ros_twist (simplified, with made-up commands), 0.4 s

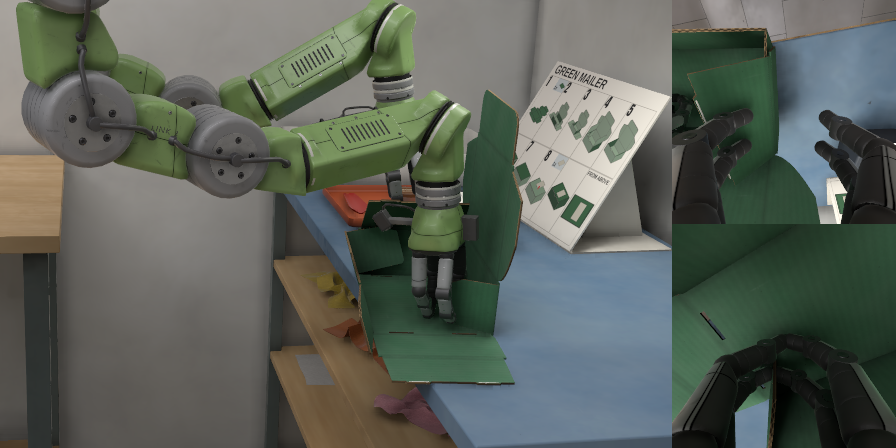R 570 -57 18, 10 -2 -100, 55 83 4, 0, tips 18 -2 145, 18 7 145, -18 -5 141, -18 -18 143. L 576 149 125, 19 -3 -98, 19 98 0, 66, tips 19 43 147, 18 -39 146, -18 -44 147, -18 43 146. Base. Camera 93 -1412 531, 22 94 -27, 97 -22 5

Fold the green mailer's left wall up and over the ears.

right_twist: {linear: {x: 0.000, y: 0.000, z: 0.000}, angular: {x: 0.00, y: 0.00, z: 0.00}}
right_gripper: {position: 0.000}
right_thumb: {thumb_x: 0.000, thumb_y: 0.000, thumb_z: 0.000}
right_index: {index_x: 0.000, index_y: 0.000, index_z: 0.000}
right_middle: {middle_x: 0.000, middle_y: 0.000, middle_z: 0.000}
right_ring: {ring_x: 0.000, ring_y: 0.000, ring_z: 0.000}
left_twist: {linear: {x: 0.000, y: -0.055, z: -0.071}, angular: {x: 0.01, y: 0.11, z: 0.08}}
left_gripper: {position: 0.073}
left_thumb: {thumb_x: 0.000, thumb_y: 0.000, thumb_z: 0.000}
left_index: {index_x: 0.000, index_y: -0.009, index_z: 0.001}
left_middle: {middle_x: 0.000, middle_y: 0.000, middle_z: 0.000}
left_ring: {ring_x: 0.000, ring_y: 0.000, ring_z: 0.000}
cmd_vel: {linear: {x: 0.000, y: 0.000}, angular: {z: 0.000}}
